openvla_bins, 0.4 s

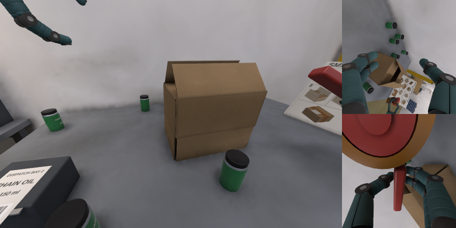R 398 -34 250, -1 -15 99, -46 88 13, 16, tips 0 -16 145, 12 18 147, -12 16 146. L -218 -208 255, 36 22 91, 26 -96 13, 86, tips 0 52 146, 12 -51 147, -12 -51 146. Base. Head 0 26. Camera 1069, 0 -90 -44

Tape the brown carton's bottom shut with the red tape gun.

127 125 130 127 126 135 3 128 127 129 128 128 128 128 128 128 128 128 128 128 128 128 174 128 128 128 128 128 128 128 128 128 128 128 128 128 128
